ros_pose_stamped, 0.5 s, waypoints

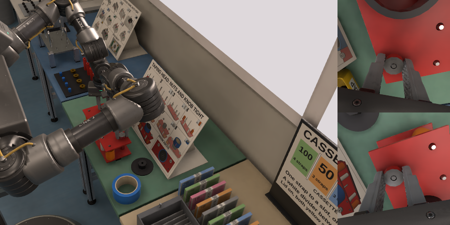R 457 -22 101, 0 1 -100, -100 9 0, 27. L 456 168 100, 0 0 -100, -89 45 0, 27. Camera 105 -903 1064, 40 63 -66, 87 -49 6
right_pose: {position: {x: 0.4566, y: -0.0221, z: 0.1010}, orientation: {x: -0.675, y: 0.738, z: 0.004, w: 0.001}}
right_gripper: {position: 0.0267}
left_pose: {position: {x: 0.4558, y: 0.1675, z: 0.1001}, orientation: {x: -0.525, y: 0.851, z: 0.000, w: 0.002}}
left_gripper: {position: 0.0267}

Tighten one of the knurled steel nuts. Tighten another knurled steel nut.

right_pose: {position: {x: 0.4570, y: -0.0220, z: 0.1007}, orientation: {x: -0.267, y: 0.964, z: 0.005, w: -0.005}}
right_gripper: {position: 0.0417}
left_pose: {position: {x: 0.4560, y: 0.1675, z: 0.0998}, orientation: {x: -0.084, y: 0.996, z: 0.001, w: 0.000}}
left_gripper: {position: 0.0417}
